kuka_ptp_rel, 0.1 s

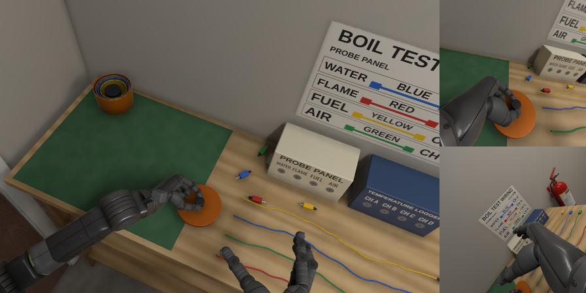R joints 42 3 -41 137 0 -90 113, 413 59 358, 43 89 -18, 90 -44 -3, 96, tips 15 -12 123, 21 106 124, 4 106 125, -13 107 122, -28 104 102. L joints -5 27 5 117 20 -52 73, 476 303 35, 53 -53 -66, -71 -70 0, 9, tips 15 -29 124, 16 -62 125, 7 -44 65, -9 -40 58, -21 -40 53. Torso joints 329. Base. Camera 218 -16 887, 40 40 -82, 78 -62 7

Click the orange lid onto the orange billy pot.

L: PTP_REL {A1 1.17, A2 1.51, A3 0.18, A4 1.93, A5 0.82, A6 -2.85, A7 1.41}
L: GRIP(0.0)
L: SET_ring({ring_x -0.5, ring_y -0.8, ring_z -1.0})
